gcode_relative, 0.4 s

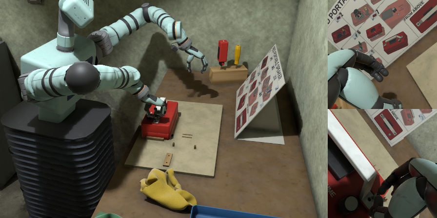R 473 -40 100, 0 0 -100, 96 27 0, 0, tips 15 28 91, 16 45 92, 6 38 54. L 556 282 176, 0 -1 -100, -98 -22 0, 41, tips 13 -12 105, 20 -66 105, 6 -66 105. Base. Camera 834 -1054 769, -27 82 -50, 95 30 -1

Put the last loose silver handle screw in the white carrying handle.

T1 G91 G1 X1.0 Y0.4 Z-0.9 A-1.6 B4.7 C0.0 S0.0
T2 G91 G1 X0.0 Y0.0 Z0.0 A0.0 B0.0 C0.0 S41.2
